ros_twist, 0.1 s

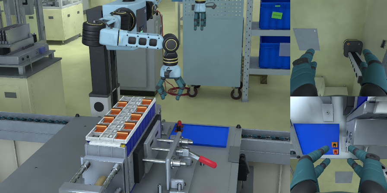R 352 -447 184, 0 2 -100, -100 -1 0, 43, tips 18 -30 131, 19 29 131, -19 30 131, -19 -30 131. L 370 342 338, 0 0 -100, 0 -100 0, 112, tips 19 66 131, 19 -66 131, -19 -66 131, -19 66 131. Base. Camera 666 -2009 734, -25 91 -33, 97 25 -3

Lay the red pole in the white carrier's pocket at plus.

right_twist: {linear: {x: 0.042, y: 0.176, z: -0.167}, angular: {x: 0.37, y: -0.08, z: 0.00}}
right_gripper: {position: 0.043}
right_thumb: {thumb_x: 0.000, thumb_y: 0.000, thumb_z: 0.000}
right_index: {index_x: 0.000, index_y: 0.000, index_z: 0.000}
right_middle: {middle_x: 0.000, middle_y: 0.000, middle_z: 0.000}
right_ring: {ring_x: 0.000, ring_y: 0.000, ring_z: 0.000}
left_twist: {linear: {x: 0.000, y: 0.000, z: 0.000}, angular: {x: 0.00, y: 0.00, z: 0.00}}
left_gripper: {position: 0.112}
left_thumb: {thumb_x: 0.000, thumb_y: 0.000, thumb_z: 0.000}
left_index: {index_x: 0.000, index_y: 0.000, index_z: 0.000}
left_middle: {middle_x: 0.000, middle_y: 0.000, middle_z: 0.000}
left_ring: {ring_x: 0.000, ring_y: 0.000, ring_z: 0.000}
cmd_vel: {linear: {x: 0.000, y: 0.000}, angular: {z: 0.00}}
